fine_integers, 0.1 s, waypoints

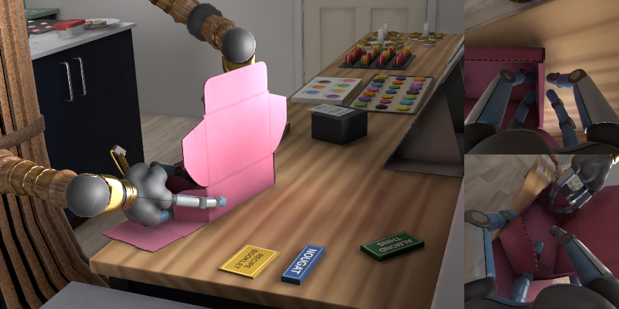R 592 -152 839, 23 91 -34, 97 -24 1, 155, tips 0 -79 178, 32 5 189, 1 95 179, -14 7 184. L 650 56 845, 4 -6 -100, -50 86 -7, 38, tips 0 28 179, 30 0 179, 0 -30 180, -28 0 179. Base. Camera 1238 -1339 1411, -38 86 -34, 92 39 -5
59227,-15224,83938,-16628,-13113,-11776,15470,0,-7906,17846,3155,468,18925,95,9524,17907,-1417,696,18396,65018,5637,84452,-8122,30102,-1075,3845,0,2791,17903,2973,-9,17941,-42,-3014,17972,-2821,23,17931,0,0,0

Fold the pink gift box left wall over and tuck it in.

59299,-15394,83196,-16483,-12738,-12028,14051,0,-6539,17822,3196,479,18934,7,8603,18117,-3220,350,18916,64979,5758,84120,-8153,30093,-1054,3551,0,2800,17904,2715,98,17942,-66,-2655,17874,-2807,12,17933,-22,2,0
